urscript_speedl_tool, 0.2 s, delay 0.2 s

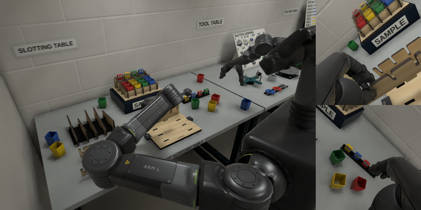R 370 430 927, 0 100 0, -65 0 76, 96, tips 15 -12 123, 21 106 124, 4 106 125, -13 107 122, -28 104 102. L -25 506 717, -11 98 16, 53 19 -83, 0, tips 15 -39 124, 24 -54 126, 4 -53 125, -10 -42 56, -22 -42 51. Base. Camera 634, -1 53 85, 100 1 0

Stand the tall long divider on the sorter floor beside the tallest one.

speedl(in_tool([0.000, 0.000, 0.000, 0.00, 0.00, 0.00]), a=5) # right
rq_move(0) # right
set_thumb([0.000, 0.000, 0.000]) # right
set_index([0.000, 0.000, 0.000]) # right
set_middle([0.000, 0.000, 0.000]) # right
set_ring([0.000, 0.000, 0.000]) # right
set_little([0.000, 0.000, 0.000]) # right
speedl(in_tool([0.190, -0.036, 0.095, 0.17, -0.03, 0.01]), a=5) # left
rq_move(255) # left
set_thumb([0.000, 0.000, 0.000]) # left
set_index([0.000, 0.000, 0.000]) # left
set_middle([0.000, 0.000, 0.000]) # left
set_ring([0.000, 0.000, 0.000]) # left
set_little([0.000, 0.000, 0.000]) # left
set_base([0.000, 0.000, 0.00])
